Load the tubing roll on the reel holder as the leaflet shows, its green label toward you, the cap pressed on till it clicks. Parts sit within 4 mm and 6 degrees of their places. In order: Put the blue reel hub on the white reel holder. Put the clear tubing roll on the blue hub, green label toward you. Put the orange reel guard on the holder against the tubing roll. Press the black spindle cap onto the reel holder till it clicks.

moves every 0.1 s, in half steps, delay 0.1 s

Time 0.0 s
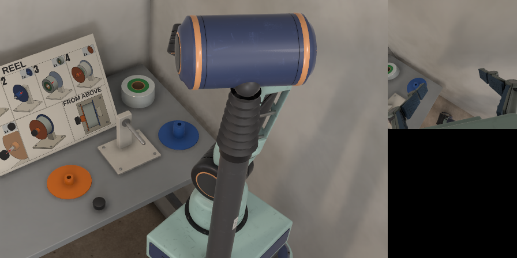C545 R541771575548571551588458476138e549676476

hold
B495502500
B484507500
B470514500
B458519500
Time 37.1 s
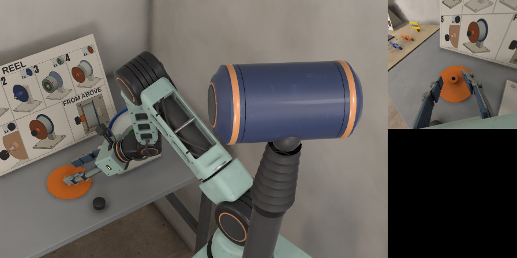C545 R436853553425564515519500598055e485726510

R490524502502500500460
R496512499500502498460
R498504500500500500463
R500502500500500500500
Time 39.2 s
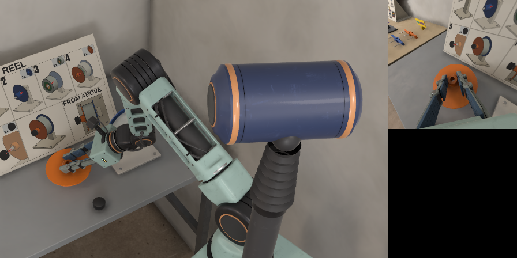C545 R433843553426565516508485599028e485719503

R527490492521484495500
R532486491525480494500
R536486491527478494500
R538488492529476492500
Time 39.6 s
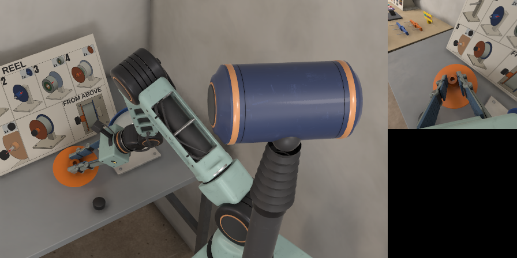C545 R439841552426566517495470595028e485717501

R539488494529476492500
R539488494527476492500
R539488496527478494500
R539488498527478494500
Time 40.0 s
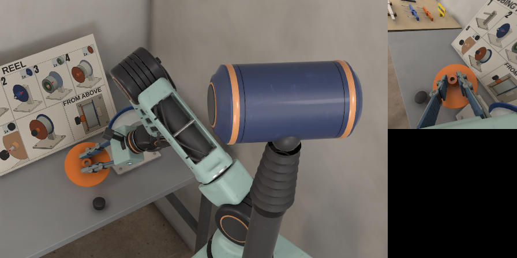C545 R448838550427566518476451584028e485714498

R538488500527476492500e495498491
R538488500529476492500
R538490500529478494500
R540490504529478494500
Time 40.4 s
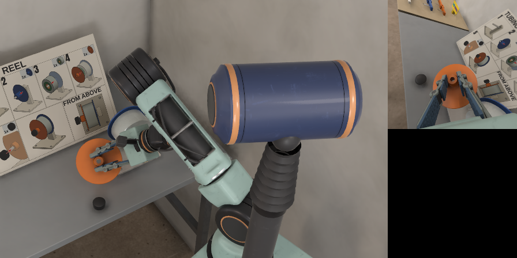C545 R457835550428566520460436565028e484714497

R540490504527476492500
R540490504527476492500
R540490506527478494500
R539492508529478494500
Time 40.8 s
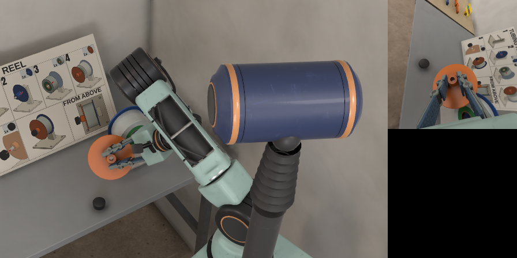C545 R465833550428566522446427542028e484714497

R539492508529478492500
R539492508529476492500
R539492510527476492500
R539494512527478494500e498518516
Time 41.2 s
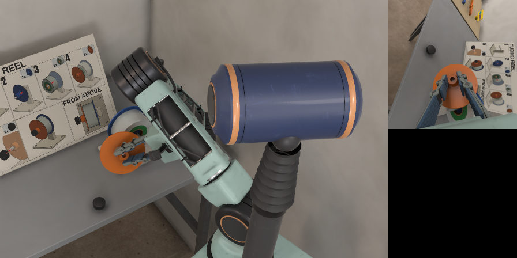C545 R474831552428565524437424515028e485715500

R539494512529478494500
R539494512529478492500
R538494514527478492500
R538494516529476492500
